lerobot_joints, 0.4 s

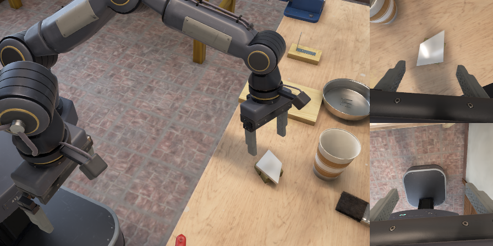R joints -23 20 4 88 -19 82 32, 432 -106 224, 0 0 -100, 0 -100 0, 110. L joints 6 52 8 48 -20 67 -26, 687 250 98, 23 -12 -96, -48 -88 0, 84. Torso joints 505. Camera 733 -302 750, -28 60 -75, 91 42 0
{"right_j1.pos": -23.0, "right_j2.pos": 20.0, "right_j3.pos": 4.3, "right_j4.pos": 87.8, "right_j5.pos": -19.4, "right_j6.pos": 82.2, "right_j7.pos": 31.5, "right_grip.pos": 100, "left_j1.pos": 5.8, "left_j2.pos": 52.0, "left_j3.pos": 8.5, "left_j4.pos": 47.8, "left_j5.pos": -20.3, "left_j6.pos": 67.4, "left_j7.pos": -26.5, "left_grip.pos": 76, "t1.pos": 505.0}

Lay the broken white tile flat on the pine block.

{"right_j1.pos": -23.0, "right_j2.pos": 20.1, "right_j3.pos": 4.2, "right_j4.pos": 87.7, "right_j5.pos": -19.4, "right_j6.pos": 82.2, "right_j7.pos": 31.5, "right_grip.pos": 100, "left_j1.pos": 6.7, "left_j2.pos": 45.9, "left_j3.pos": 8.7, "left_j4.pos": 53.3, "left_j5.pos": -19.8, "left_j6.pos": 68.1, "left_j7.pos": -26.8, "left_grip.pos": 76, "t1.pos": 504.9}
